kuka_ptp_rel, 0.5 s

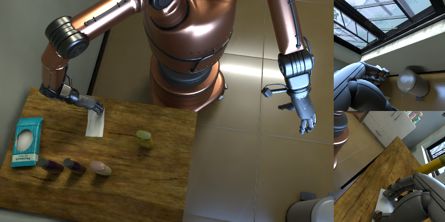R joints 83 60 -19 81 -128 -66 8, 74 -545 16, 6 6 -100, 77 63 9, 29, tips 13 20 104, 18 60 105, 4 63 105, -10 58 102. L joints -48 62 -39 79 -4 21 32, 606 -63 292, 0 0 -100, -100 0 0, 81, tips 13 10 103, 18 -89 104, 3 -89 105, -11 -90 102. Torso joints 194. Camera 628 -536 1131, -30 19 -93, 58 81 -2

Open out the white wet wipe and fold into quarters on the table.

R: PTP_REL {A1 -1.16, A2 3.04, A3 -1.43, A4 -10.00, A5 -5.37, A6 -7.64, A7 2.22}
R: GRIP(18.1)
R: SET_thumb({thumb_x -0.5, thumb_y 2.6, thumb_z 0.2})
R: SET_index({index_x 0.0, index_y -5.7, index_z 0.0})
R: SET_middle({middle_x 0.0, middle_y -7.4, middle_z 0.0})
R: SET_ring({ring_x 0.0, ring_y -4.4, ring_z 0.0})
L: PTP_REL {A1 -0.09, A2 0.03, A3 -0.04, A4 0.01, A5 0.00, A6 0.01, A7 0.06}
